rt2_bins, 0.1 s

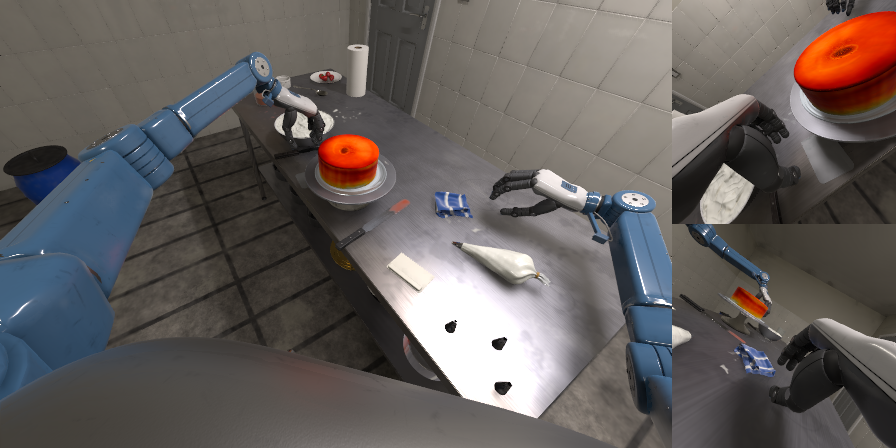R 860 -353 62, 25 62 -75, 31 68 67, 44, tips 21 34 177, 30 99 178, 5 99 178, -18 100 173, -39 103 155. L 948 331 132, 0 0 -100, -61 79 0, 60, tips 21 -26 176, 30 -107 178, 6 -107 178, -18 -108 173, -40 -111 155. Camera 137 18 653, 65 16 -75, 23 -97 0

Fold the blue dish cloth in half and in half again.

0 128 131 131 119 132 121 172 128 128 128 128 128 128 128 128 128 128 128 128 128 128 128 128 128 128 128 128 128 142 128 128 128 128 128 128 128 128 128 128 128 128 128 128 128
